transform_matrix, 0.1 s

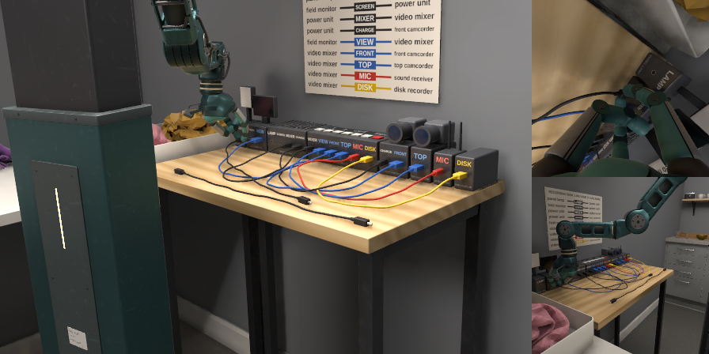R 556 198 41, 54 -14 -83, 80 -21 56, 21, tips 0 30 107, 12 7 155, -12 7 155. Base. Camera -724 -786 355, 79 55 -26, 56 -83 -5
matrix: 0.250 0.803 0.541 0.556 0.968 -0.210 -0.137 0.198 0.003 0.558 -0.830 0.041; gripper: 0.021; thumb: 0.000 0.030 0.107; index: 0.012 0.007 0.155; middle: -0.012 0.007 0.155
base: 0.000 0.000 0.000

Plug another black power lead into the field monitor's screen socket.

matrix: 0.251 0.803 0.540 0.557 0.968 -0.210 -0.137 0.197 0.003 0.558 -0.830 0.041; gripper: 0.006; thumb: 0.000 0.029 0.106; index: -0.001 0.000 0.148; middle: 0.002 -0.001 0.148
